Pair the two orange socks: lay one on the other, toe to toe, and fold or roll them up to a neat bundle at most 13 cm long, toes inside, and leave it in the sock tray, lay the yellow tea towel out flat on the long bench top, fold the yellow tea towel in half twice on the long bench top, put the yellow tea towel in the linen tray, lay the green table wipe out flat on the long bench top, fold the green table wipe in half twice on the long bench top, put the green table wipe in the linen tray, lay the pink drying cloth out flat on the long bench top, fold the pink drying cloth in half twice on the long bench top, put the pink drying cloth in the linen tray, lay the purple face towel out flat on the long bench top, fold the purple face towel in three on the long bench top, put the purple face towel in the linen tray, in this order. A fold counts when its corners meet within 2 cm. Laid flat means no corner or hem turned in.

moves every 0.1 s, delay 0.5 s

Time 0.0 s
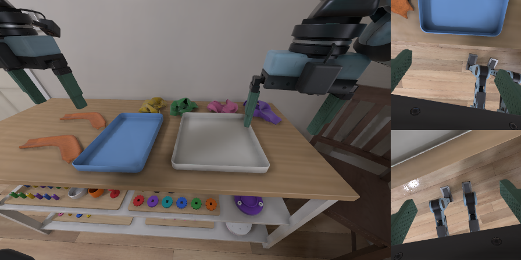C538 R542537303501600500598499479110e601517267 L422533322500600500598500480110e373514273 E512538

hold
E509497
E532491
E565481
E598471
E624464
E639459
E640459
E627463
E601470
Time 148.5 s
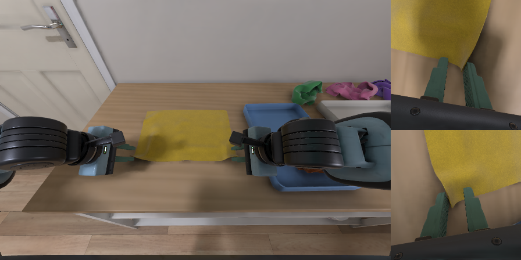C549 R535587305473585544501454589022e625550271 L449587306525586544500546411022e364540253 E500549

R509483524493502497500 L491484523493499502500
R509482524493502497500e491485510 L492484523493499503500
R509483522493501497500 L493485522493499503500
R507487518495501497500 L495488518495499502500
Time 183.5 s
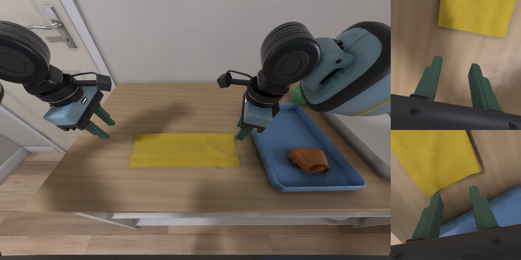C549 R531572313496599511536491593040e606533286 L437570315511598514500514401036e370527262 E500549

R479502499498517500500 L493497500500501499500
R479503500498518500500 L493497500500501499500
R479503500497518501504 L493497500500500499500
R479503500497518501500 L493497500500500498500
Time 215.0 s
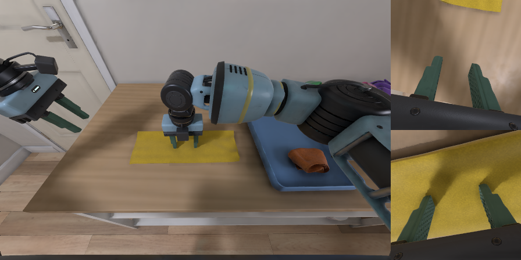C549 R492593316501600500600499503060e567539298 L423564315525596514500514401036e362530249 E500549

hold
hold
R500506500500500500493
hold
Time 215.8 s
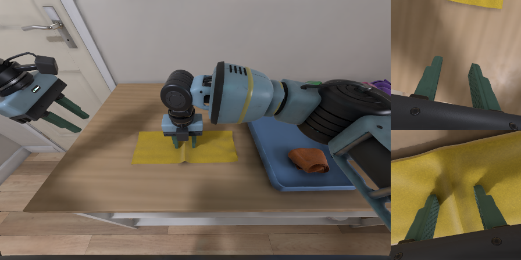C549 R492593316500600501600500503041e567539298 L423564315525596514500514401036e362530249 E500549

hold
R501506500500500499500
R501506500500500499493
hold
R501506499500500500493
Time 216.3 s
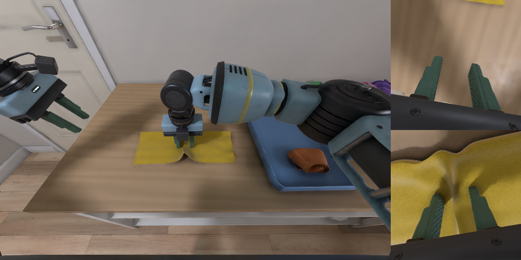C549 R492593316500600500600500503033e567539298 L423564315525596514500514401036e362530249 E500549

hold
R500506500499500500493
hold
R501506500500500499494
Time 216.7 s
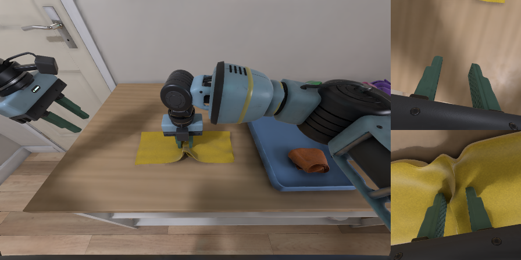C549 R492593316501600501600499503027e567539298 L423564315525596514500514401036e362530249 E500549

hold
R500506499499500500495
R500506499499500500495
hold
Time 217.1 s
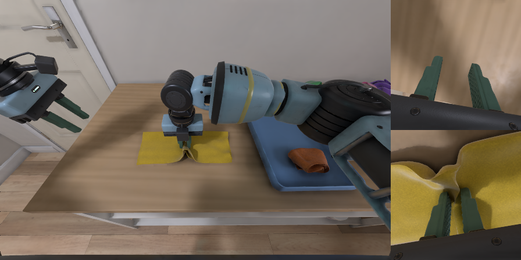C549 R492593316500600501600500503010e567539298 L423564315525596514500514401036e362530249 E500549

hold
hold
hold
hold
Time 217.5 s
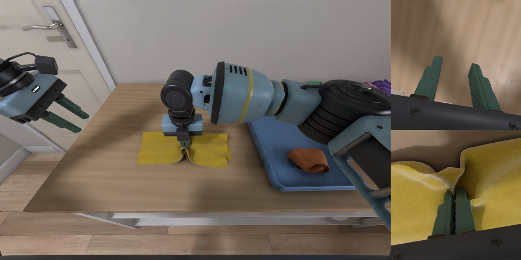C549 R492593316500600500600500503003e567539298 L423564315525596514500514401036e362530249 E500549

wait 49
R500501500
R500495500
R500486499
R500479499 L500500500
R500477499
R500477500
R500477500
R500478500
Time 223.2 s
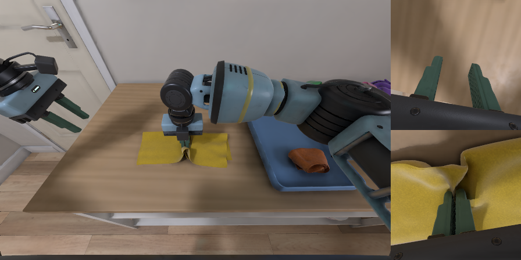C549 R492592316501600500600499503003e567538298 L423564315525596514500514401036e362530249 E500549

R500478500
R500478500
R500478500500500501500
R499478500500500503500e503487498
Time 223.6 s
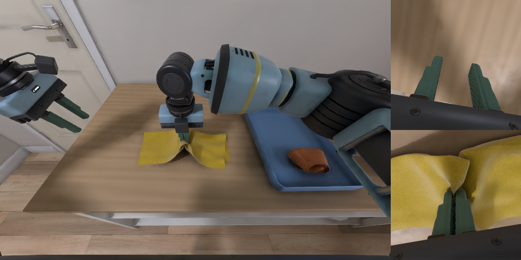C549 R492580316501600500600499503003e567533298 L423564315525596514500514401036e362530249 E500549

R498478501500500504500
R497478500500500504500
R496479500499500504500
R496478500500500504500
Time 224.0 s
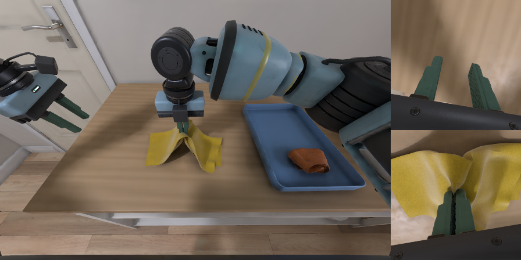C549 R492572316500600500600500503003e566528297 L423564315525596514500514401036e362530249 E500549

R495479500500500504500
R495480500500500505500
R496484500500500504500
R498489501
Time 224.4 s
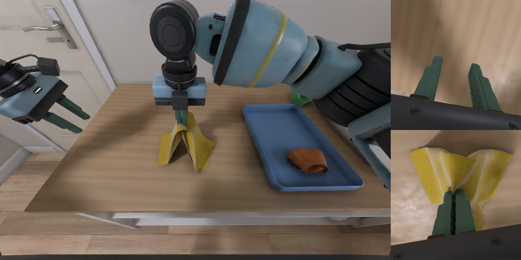C549 R491563316495600500600505503003e567525297 L423565315525596514500514401036e362530249 E500549

R499494500
hold
hold
R500501500500500501500
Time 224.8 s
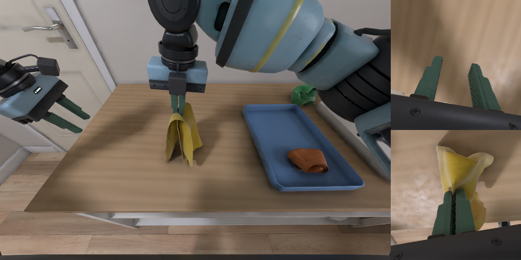C549 R489554316488599500599512503003e567522296 L423565315525596514500514401036e362530249 E500549

hold
hold
hold
hold
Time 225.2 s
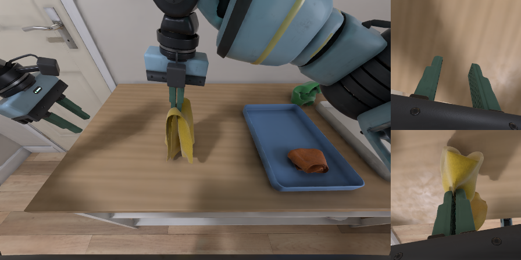C549 R488552316487599500599513503003e567521296 L423565315525596514500514401036e362530249 E500549

hold
hold
hold
hold
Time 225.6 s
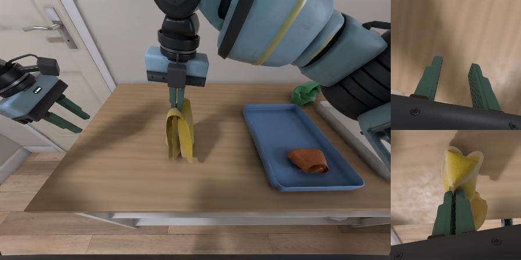C549 R488552316487599500599513503003e567521296 L423565315525596514500514401036e362530249 E500549

hold
hold
hold
hold
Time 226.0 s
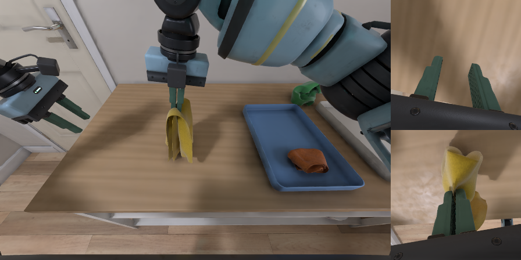C549 R488552316487599500599513503003e567521296 L423565315525596514500514401036e362530249 E500549

hold
hold
hold
hold
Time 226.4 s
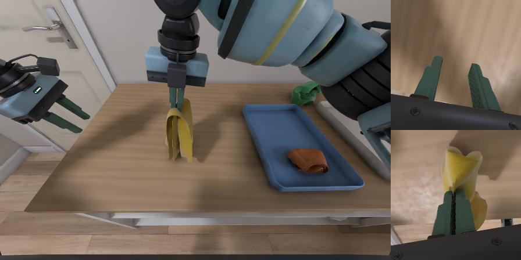C549 R488552316487599500599513503003e567521296 L423565315525596514500514401036e362530249 E500549

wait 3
R505497500500500499500
R511495499500500498500
R518493499500500498500
R523493499500500497500
R525494500500500496500e517489496
R525495500500500496500e519485494 Le500500500
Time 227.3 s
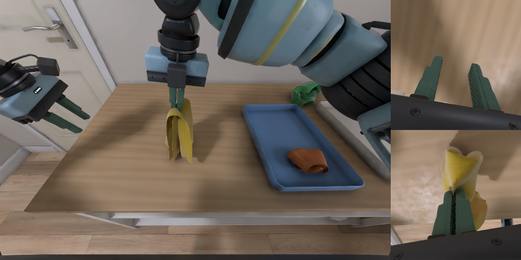C549 R489552316487599500599513503003e568521296 L423565315525596514500514401036e362530249 E500549

R525497500500500497500
R525500501e520497495
R524498501500500498500e519491493 Le499500500
R525499500500500497500e519489492
